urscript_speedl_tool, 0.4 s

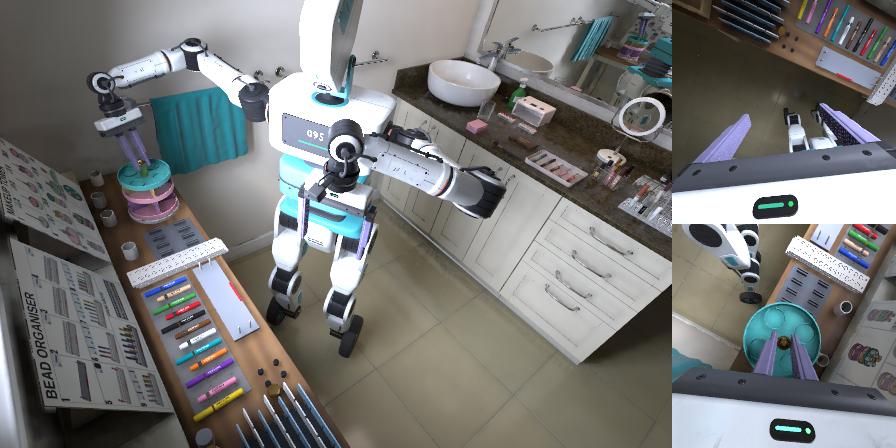R -557 767 1033, 29 94 -18, -53 0 -85, 23. L 53 607 589, 0 100 0, -92 0 39, 128. Base. Camera 961, 7 68 73, 99 -10 0

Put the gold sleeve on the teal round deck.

speedl(in_tool([0.002, 0.000, -0.005, 0.00, 0.00, 0.00]), a=5) # right
rq_move(158) # right
speedl(in_tool([0.000, 0.000, 0.000, 0.00, 0.00, 0.00]), a=5) # left
rq_move(0) # left
set_base([0.000, 0.000, 0.000])
